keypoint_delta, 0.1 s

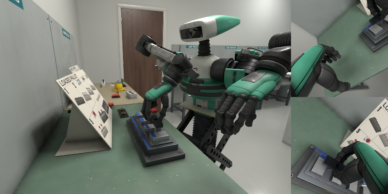R 36 221 506, -1 100 0, -96 -1 -28, 20, tips 16 29 124, 23 64 125, 7 64 125, -10 43 56, -22 42 51. L 224 164 343, 0 100 0, 96 0 28, 72, tips 15 -3 125, 21 -90 125, 4 -91 126, -13 -91 122, -28 -92 108. Base. Camera 335, 0 26 96, 100 0 0

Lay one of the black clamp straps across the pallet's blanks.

R500499500487500495515500503t505531487i498484494m498485494r500499500l500500500 L500500500495500499504500501t500500500i500500500m500500500r500500500l500500500 B500500500
